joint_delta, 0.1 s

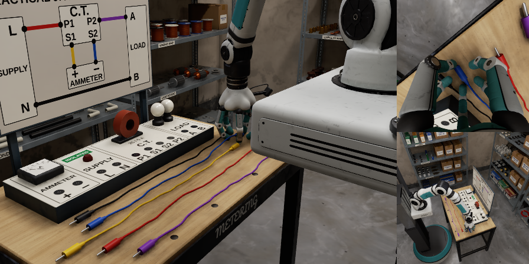R joints 29 49 103 -9 26 -116, 517 -268 817, 0 -8 -100, -9 99 -8, 50, tips 0 -34 147, 31 -10 147, 19 26 146, -19 26 146, -30 -10 146. Torso joints 739. Base. Camera -137 677 1267, 61 -71 -36, -76 -65 -1

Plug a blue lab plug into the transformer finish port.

R500502499503500497498t500503499i499501500m499499500r501499500l501500500 B500500500
